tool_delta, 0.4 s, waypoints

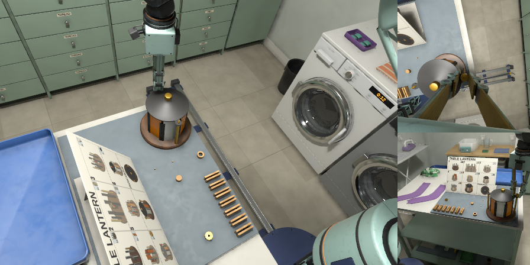R -45 679 673, 0 100 0, -14 0 99, 31. Camera 1686, 12 82 56, 99 -15 0

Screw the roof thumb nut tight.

R499501501500500426499
